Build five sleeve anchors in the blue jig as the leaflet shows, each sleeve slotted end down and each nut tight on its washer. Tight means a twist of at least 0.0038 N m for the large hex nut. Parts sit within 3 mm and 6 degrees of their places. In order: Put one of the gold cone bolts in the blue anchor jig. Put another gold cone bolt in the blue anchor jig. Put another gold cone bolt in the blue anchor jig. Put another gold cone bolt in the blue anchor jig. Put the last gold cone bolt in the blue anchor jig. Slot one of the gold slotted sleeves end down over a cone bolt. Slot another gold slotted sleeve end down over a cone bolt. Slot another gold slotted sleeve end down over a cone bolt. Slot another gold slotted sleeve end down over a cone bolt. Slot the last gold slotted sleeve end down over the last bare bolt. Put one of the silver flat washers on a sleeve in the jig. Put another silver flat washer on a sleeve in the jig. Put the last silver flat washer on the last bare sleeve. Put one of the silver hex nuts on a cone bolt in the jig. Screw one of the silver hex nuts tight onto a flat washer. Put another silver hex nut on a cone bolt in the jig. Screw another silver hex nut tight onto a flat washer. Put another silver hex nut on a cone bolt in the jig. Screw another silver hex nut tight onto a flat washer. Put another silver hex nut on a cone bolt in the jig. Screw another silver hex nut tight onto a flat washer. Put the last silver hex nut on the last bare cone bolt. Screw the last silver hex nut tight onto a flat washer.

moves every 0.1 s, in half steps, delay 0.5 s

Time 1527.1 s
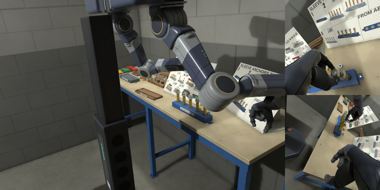C521 R611612433500600500465500594023t516520624i515573625m507543574r490541566l479539560e550555390 L580610518500600501427500431010t515471625i515437626m507455563r490457556l478459551e502572552

L499512502
L499514502
L499514502
L497512503
L498508500
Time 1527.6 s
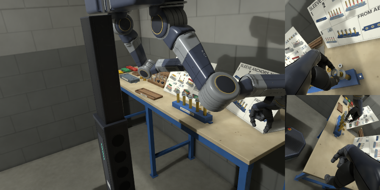C521 R611612432500600500465500594023t516520624i515573625m507543574r490541566l479539560e550555390 L580611518500600501427500431010t515471625i515437626m507455563r490457556l478459551e502573552

L498506500
L498504500
L496504501
L496502501
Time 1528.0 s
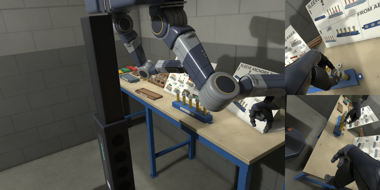C521 R611612432500600500465500594023t516520624i515573625m507543574r490541566l479539560e550555390 L580614519499600501427500431010t515471625i515437626m507455563r490457556l478459551e501573551

hold
hold
hold
L498500500500520500500
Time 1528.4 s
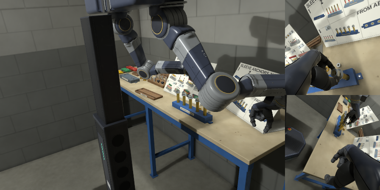C521 R611612432500600500465500594023t516520624i515573625m507543574r490541566l479539560e550555390 L580616519499600501427500431010t515471625i515437626m507455563r490457556l478459551e501573551

L498500500500542500500
L496500501500556500500e459506526
L496500501498568500500
L496502501498578500500e459498536
L498502499500584500500
L498500499500586500500e496474563
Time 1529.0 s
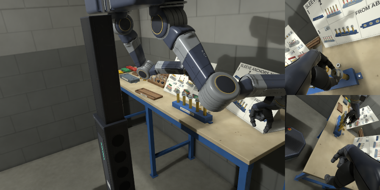C521 R611613432500600500465500594023t516520624i515573625m507543574r490541566l479539560e550555390 L581616519500600501423500436010t515471625i515437626m507455563r490457556l478459551e499574552

L496500501498586500500
L496502501498586500500
L496502501499586502500
L495502503500586502500
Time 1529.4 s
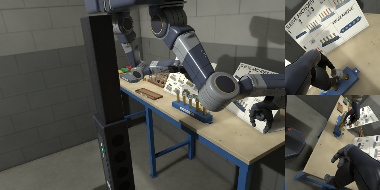C521 R610612433500600500465500594023t516520624i515573625m507543574r490541566l479539560e550555390 L580616519499600501401499490010t515471625i515437626m507455563r490457556l478459551e489574561

L496502501500586500500
L496502499499586502500
L496502501499586502500
L496502501499588502500
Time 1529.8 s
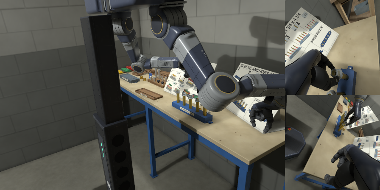C521 R611613433500600500465500594023t516520624i515573625m507543574r490541566l479539560e550555390 L580616518500600501411500546010t515471625i515437626m507455563r490457556l478459551e492566573

L496500499499588502500
L494500499499586502500e581464450
L494500499500582502500
L496500499500574500500
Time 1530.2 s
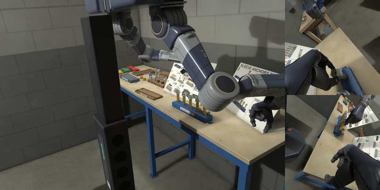C521 R611612432500600500465500594023t516520624i515573625m507543574r490541566l479539560e550555390 L580616519500600501465499594010t515471625i515437626m507455563r490457556l478459551e508553579

L496500499500564502500
L494500499500552502500
L494500499500542502500
L496500499500524502500
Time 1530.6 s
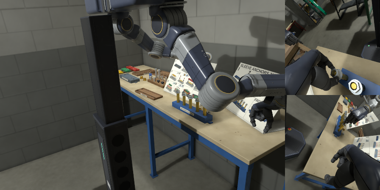C521 R611612432500600500465501594023t516520624i515573625m507543574r490541566l479539560e550555390 L580616519500600500522500598010t515471625i515437626m507455563r490457556l478459551e521548572

hold
L494500499502502500500
hold
hold
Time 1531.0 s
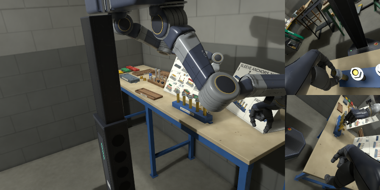C521 R611612432500600500465500594023t516520624i515573625m507543574r490541566l479539560e550555390 L580616519500600500565500576010t515471624i515437626m507455563r490457556l478459551e532543560

L496500501500500502500t501493499i501507498
Lt500498499i500503499
Lt500501500i500499500
Lt500502500i500498500
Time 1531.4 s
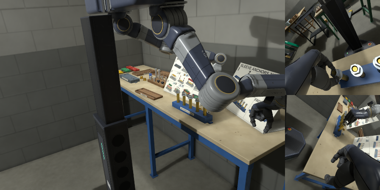C521 R611612433500600500465500594023t516520624i515573625m507543574r490541566l479539560e550555390 L580616518500600500573500568010t515471624i515437626m507455563r490457556l478459551e534542557

Lt500503500i500497500
Lt501504500i500496500
Lt501509500i500489500m500501505r500502503l500500503
Lt501507500i500491500m500501506r500501503l500501503
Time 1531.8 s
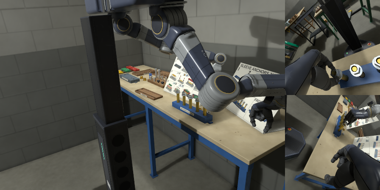C521 R611612432500600500465500594023t516520624i515573625m507543574r490541566l479539560e550555390 L580616519500600500573500568011t514472625i515437626m507455563r490457556l478459551e534541556

Lt500504500m500500506r500502507l501502506
Lm500500506r500500504l500501504
Lm500500505r500500504l500500503
Lm500501504r500500502l500500502
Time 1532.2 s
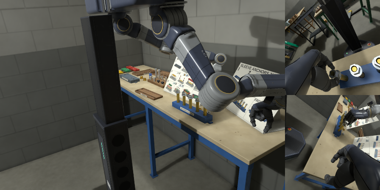C521 R611612433500600500465500594023t516520624i515573625m507543574r490541566l479539560e550555390 L580616519500600500573500568016t515475625i515434626m507455563r490457556l478459551e534542556

L496498501500496500500r500500502
L496498499500474500500e486504528
L496498499500446500500r500501501l500500501
L496498501500426500500r500501501
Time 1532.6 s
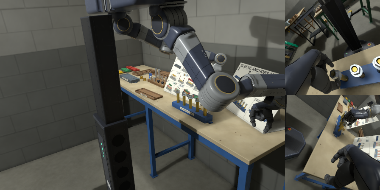C521 R611612432500600500465500594023t516520624i515573625m507543574r490541566l479539560e550555390 L580616518499600500573500568026t515482625i515425626m507456571r490459562l478460557e534542556

L496498501500414498500e430532568
L496498501500408498500r500500501
L496498499500406498500
L498498499502406500500e421532541
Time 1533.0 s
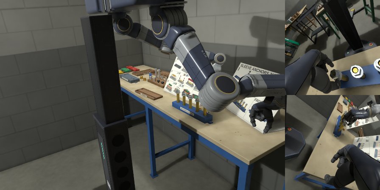C521 R611613432500600500465500594023t516520624i515573625m507543574r490541566l479539560e550555390 L580616518499600501562500578026t515482625i515425626m507457574r490459565l478460558e530543563

L498498500502406500500
L498498500500410500500
L498498499498414499500
L498500499500416498500
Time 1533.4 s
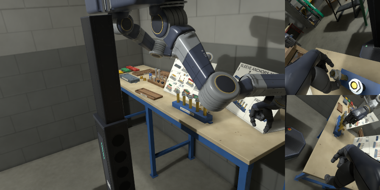C521 R611612433500600500465500594023t516520624i515573625m507543574r490541566l479539560e550554390 L580616518499600501510499600026t515482625i515425626m507457574r490460566l478460559e518549574

L498498500500414500500
L499498502500410500500
L499500502502406500500
L499502502502402500500e495546417
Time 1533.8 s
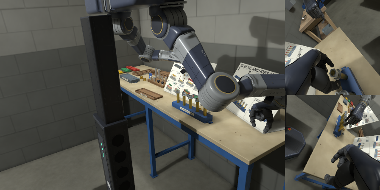C521 R611612432500600500465500594023t516520624i515573625m507543574r490541566l479539560e550555390 L580616518499600501436498577026t515482625i515425626m507457574r490460566l478460559e499558580

L497504505502402501500
L495504505502406501500t500498500i500502500
L495502503504414501500t500494499i500507499m500500499r500500499e558494460
L495502503504432501500t500499500i500502500m499500500r501500500
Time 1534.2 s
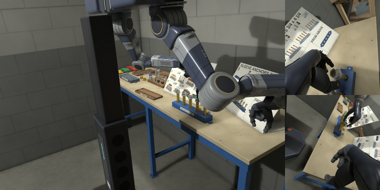C521 R611612433500600500465500594023t516520624i515573625m507543574r490541566l479539560e550555390 L580616518499600499404500529026t515481625i515425626m507457574r490460566l478460559e491567572

L497500503502464501500t500495499i500505499r500500499
L494500501500488502500t500501500i500501500r500500501
L494500501t500496499i500505499r500500499
Lt500501500i500499500r500500501
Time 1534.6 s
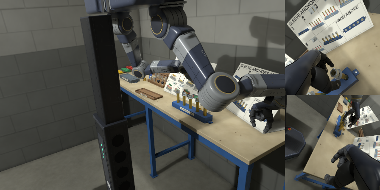C521 R611612432500600500465500594023t516520624i515573625m507543574r490541566l479539560e550555390 L580616518500600499409500458025t515481625i515425626m507457574r490460566l478460559e494574556

hold
hold
L498500500
L498500500
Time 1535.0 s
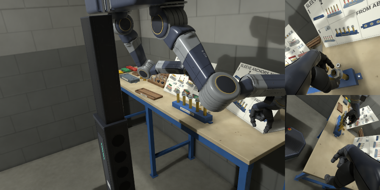C521 R611613432500600500465500594023t516520624i515573625m507543574r490541566l479539560e550555390 L580616519500600500427500431018t515477624i515430625m506457574r490460566l478460559e501573552

L498500500
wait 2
Lt500496500i500503500
hold
Li500503500
